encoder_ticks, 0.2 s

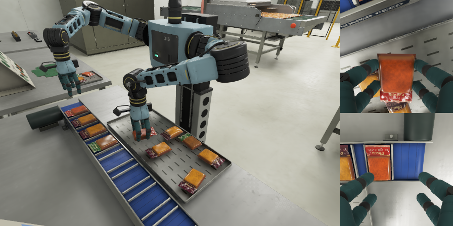R joints 117 30 -120 86 114 -77 136, 526 -152 1013, 0 0 -100, 1 -100 0, 63, tips 19 -40 131, 19 40 131, -19 40 131, -19 -39 131. L joints 108 55 -120 123 90 -72 137, 393 196 912, 0 0 -100, -32 -95 0, 48, tips 19 32 131, 19 -32 131, -19 -32 131, -19 32 131. Torso joints 701. Base. Camera 695 732 1388, -54 -65 -54, -77 64 1
3377,2393,687,3025,3350,1167,3599,63,19,-40,131,19,40,131,-19,40,131,-19,-39,131,3272,2674,684,3449,3071,1232,3605,48,19,32,131,19,-32,131,-19,-32,131,-19,32,131,701,0,0,2048

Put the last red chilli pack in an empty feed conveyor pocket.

3375,2393,686,3025,3349,1169,3599,64,19,-40,131,19,41,131,-19,41,131,-19,-41,131,3320,2692,712,3442,3133,1176,3298,33,19,22,129,19,-15,127,-19,-15,127,-19,16,127,702,0,0,2048
